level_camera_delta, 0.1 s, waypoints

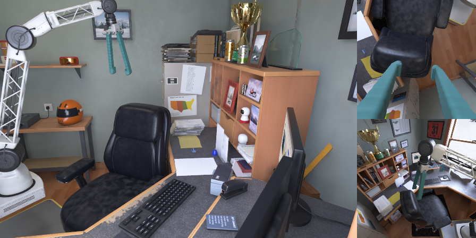R -402 183 1594, 6 98 20, -93 -2 36, 100. Camera 771, 0 32 95, 100 -1 0

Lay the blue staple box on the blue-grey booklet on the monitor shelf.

R574530493505492496500
